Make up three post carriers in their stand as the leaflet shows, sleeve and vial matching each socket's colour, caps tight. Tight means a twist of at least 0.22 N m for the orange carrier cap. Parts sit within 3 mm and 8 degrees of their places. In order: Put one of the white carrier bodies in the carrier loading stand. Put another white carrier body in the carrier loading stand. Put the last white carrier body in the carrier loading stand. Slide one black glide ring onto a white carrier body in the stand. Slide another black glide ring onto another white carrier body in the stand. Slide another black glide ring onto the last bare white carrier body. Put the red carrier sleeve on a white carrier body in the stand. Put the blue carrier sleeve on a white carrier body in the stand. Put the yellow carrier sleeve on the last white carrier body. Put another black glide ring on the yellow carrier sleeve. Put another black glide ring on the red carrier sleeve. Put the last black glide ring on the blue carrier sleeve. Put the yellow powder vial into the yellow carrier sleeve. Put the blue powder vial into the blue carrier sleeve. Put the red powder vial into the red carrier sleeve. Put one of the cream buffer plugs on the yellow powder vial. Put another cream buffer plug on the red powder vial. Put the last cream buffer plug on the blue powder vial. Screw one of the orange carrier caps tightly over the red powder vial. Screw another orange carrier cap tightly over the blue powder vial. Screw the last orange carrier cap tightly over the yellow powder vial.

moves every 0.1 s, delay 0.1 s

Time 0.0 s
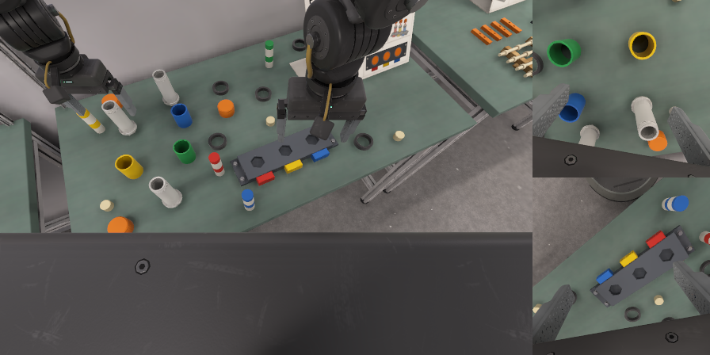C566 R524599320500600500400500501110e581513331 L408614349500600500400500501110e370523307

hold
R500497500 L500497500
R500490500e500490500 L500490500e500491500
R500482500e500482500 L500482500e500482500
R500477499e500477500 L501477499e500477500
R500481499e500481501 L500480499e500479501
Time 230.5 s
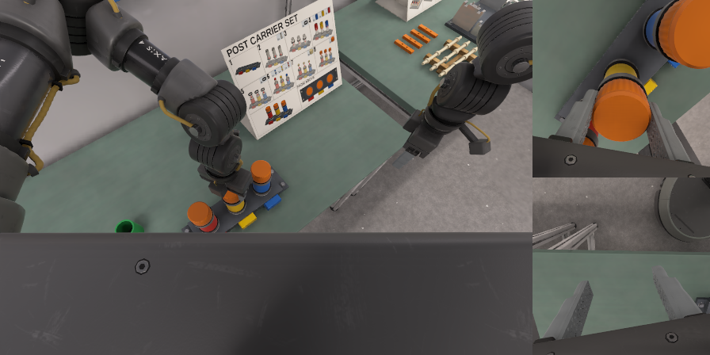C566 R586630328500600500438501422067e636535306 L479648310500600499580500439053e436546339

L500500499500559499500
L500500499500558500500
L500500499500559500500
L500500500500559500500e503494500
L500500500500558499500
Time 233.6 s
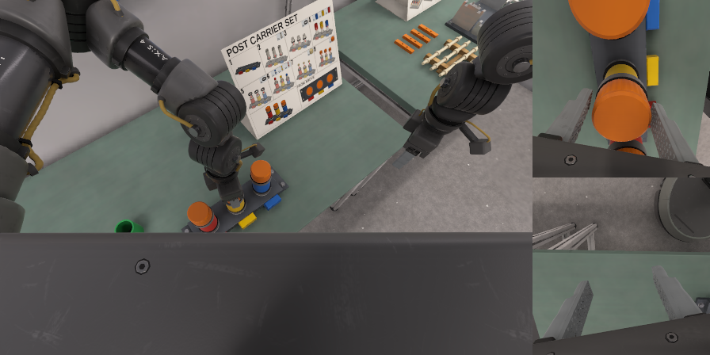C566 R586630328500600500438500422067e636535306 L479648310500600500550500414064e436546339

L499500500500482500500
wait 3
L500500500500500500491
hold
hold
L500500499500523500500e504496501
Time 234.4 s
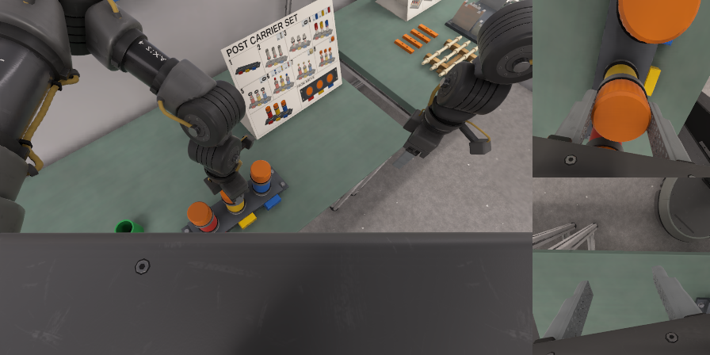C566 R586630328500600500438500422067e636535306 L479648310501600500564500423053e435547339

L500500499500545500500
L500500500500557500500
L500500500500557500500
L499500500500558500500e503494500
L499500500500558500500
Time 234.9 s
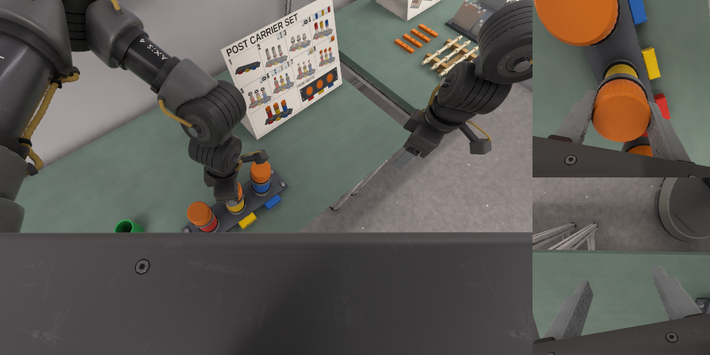C566 R586630328500600500438500422067e636535306 L479648310500600500491500400053e437545338

L500500500500559500500
L500500500500556500500
L500500500500550500500
L500500500500542500500e502496500
L500500500500533500500
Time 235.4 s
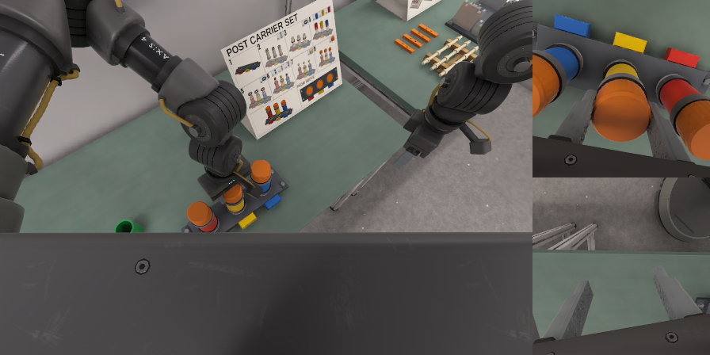C566 R586630328500600500438500422067e636535306 L479648310500600499414500448053e438543338

L500500500500527500500
L500500500500521500500
L500500500500516500500
L500500500500510500500
hold
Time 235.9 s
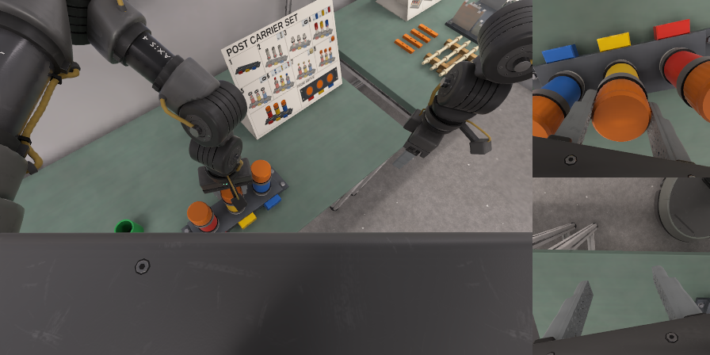C566 R586630328500600500438500422067e636535306 L479648310500600500402500481053e439543338

hold
hold
L500500500500503500514
hold
hold
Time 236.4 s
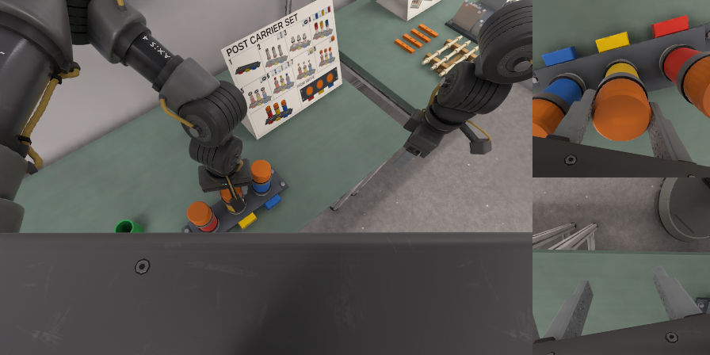C566 R586630328500600500438500422067e636535306 L479648310500600500401500484067e439543338

hold
hold
hold
L499488499
L499476500500499500500
L496466501500495500500e494465497
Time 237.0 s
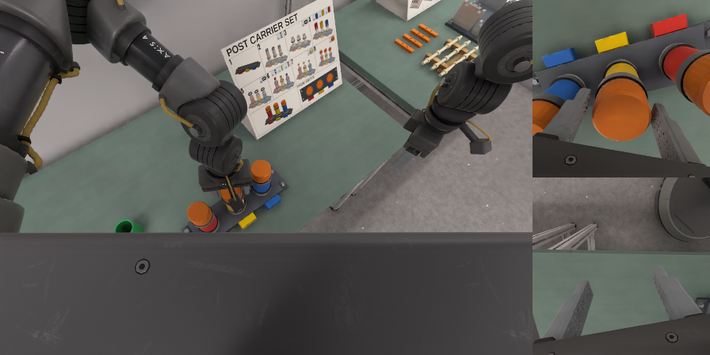C566 R586630328500600500438500422067e636535306 L479646310500600500401500485067e438539338

L490464502500489500500e485462496
L479468505500484500500e473467494
L469478509500482500500e459478494
L461487511500481500500e453486492
L459493512499481500500e451491490
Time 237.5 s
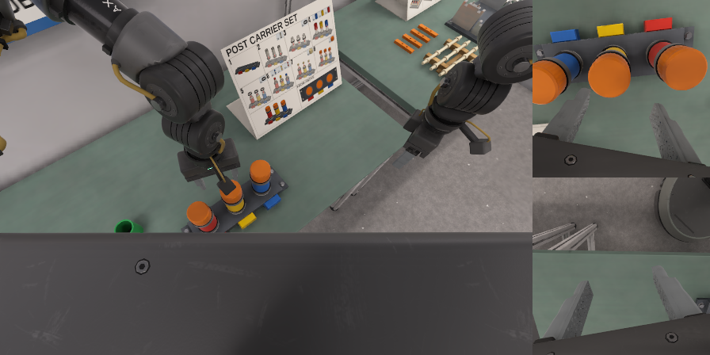C566 R586630328500600500438500422067e636535306 L470631313500600500407500463067e423525335

L459497512499480500500
L459498512500480500500
L459500511500481500500
L459500511500481500500e447510480
L459500512500480501500e449511479
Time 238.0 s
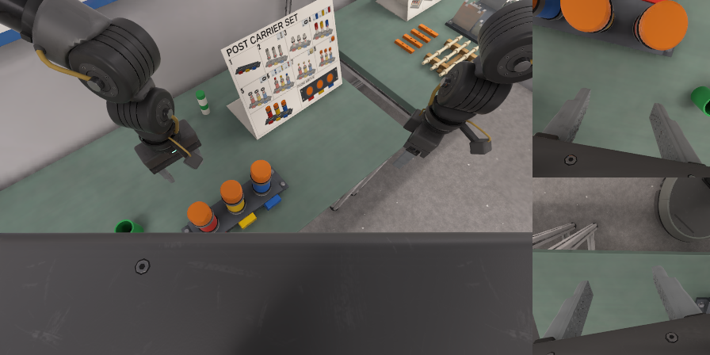C566 R586630328500600500438500422067e636535306 L449630319501600499425500434067e397525328

L459500512500480501500
L459501512500481500500e456511474
L459501511500481500500e455512471
L459500511501481501500
L461500511501481501500
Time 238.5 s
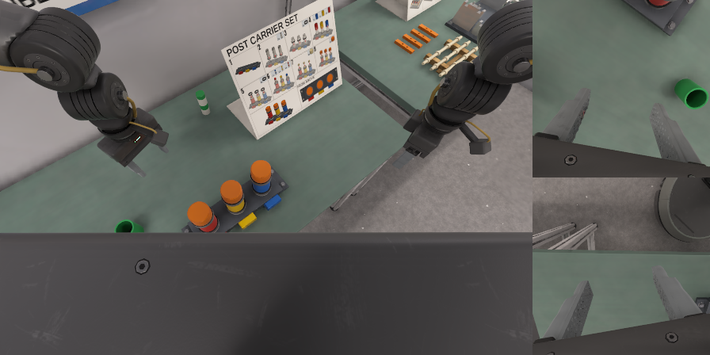C566 R586630328500600500438500422067e636535306 L429630325501600499451500413067e375531314

L467500510500484500500
L475500508500488500500
L486500504500494500500
hold
hold
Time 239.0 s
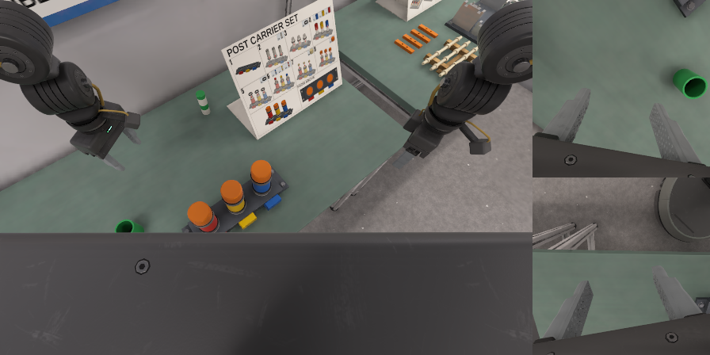C566 R587630328500600500438500422067e637535306 L417630329501600500470500405067e367532307

hold
hold
hold
hold
hold
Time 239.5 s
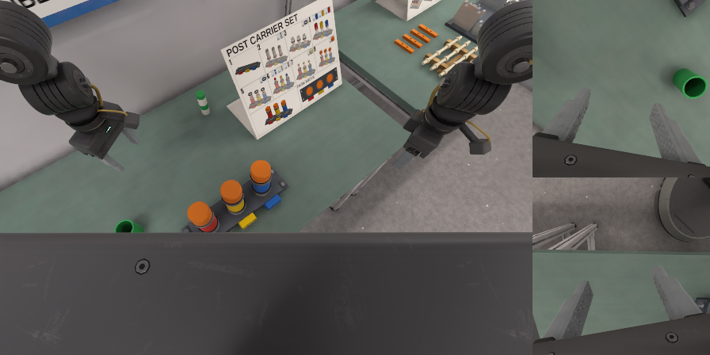C566 R586630328500600500438500422067e636535306 L417630329501600500470500405067e367532307

hold
hold
hold
hold
hold
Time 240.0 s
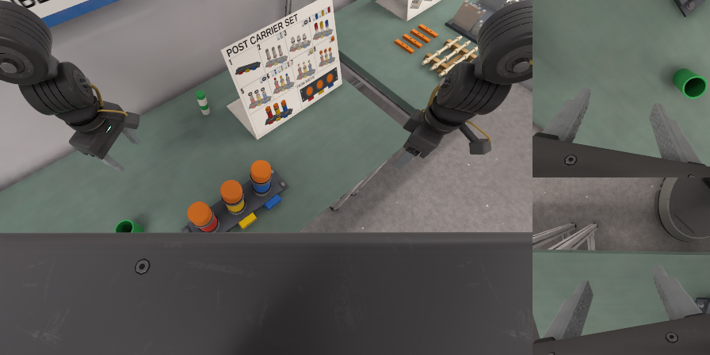C566 R586630328500600500438500422067e636535306 L417630329501600500470500405067e367532307

done
